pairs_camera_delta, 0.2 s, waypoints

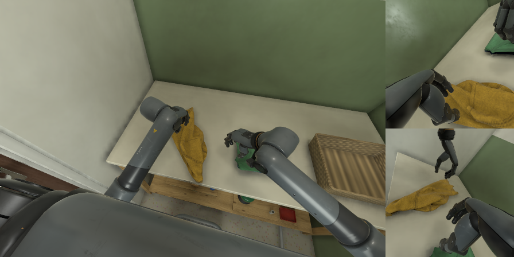R 173 87 616, 0 58 81, -52 -69 50, 46, tips 17 16 123, 26 78 124, 6 78 124, -15 78 121. L -55 -10 684, -1 59 81, -54 68 -50, 39, tips 17 -18 124, 26 -74 125, 6 -74 125, -15 -74 121. Base. Head 14 54. Camera 1474, 0 -58 -81

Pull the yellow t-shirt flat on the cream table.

R: position x=+0 y=+0 z=+0 grip=+1 thumb thumb_x=+0 thumb_y=-1 thumb_z=+0 index index_x=+0 index_y=-1 index_z=+0 ring ring_x=+0 ring_y=+0 ring_z=+0 | L: position x=+35 y=+6 z=+18 rotation rx=+0.5 ry=+3.9 rz=+4.6 grip=-9 thumb thumb_x=+0 thumb_y=-9 thumb_z=-2 index index_x=+0 index_y=+6 index_z=-1 middle middle_x=+0 middle_y=+3 middle_z=-1 ring ring_x=+0 ring_y=+1 ring_z=+0 | base forward=+0 left=+0 turn_left=+0.0 | head pan=-0.1 tilt=-0.1
